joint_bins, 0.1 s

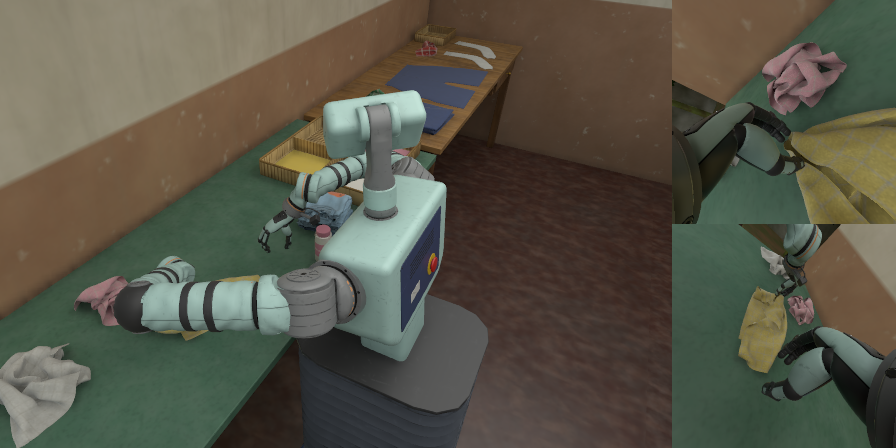R joints 47 62 -50 136 71 -78 60, 383 -123 141, 0 0 -100, 73 68 0, 40, tips 13 13 105, 18 65 105, 3 65 105. L joints 82 45 -99 89 64 -74 127, 578 183 40, 0 0 -100, -92 -39 0, 34, tips 12 -16 105, 18 -62 105, 3 -62 106. Torso joints 253. Base. Camera -245 737 1016, 37 -71 -60, -88 -47 2

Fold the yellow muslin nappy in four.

128 128 128 128 128 128 128 126 128 128 128 128 128 128 128 128 128 131 132 129 133 130 127 125 108 128 128 128 128 128 128 128 128 128 128 128 128 128
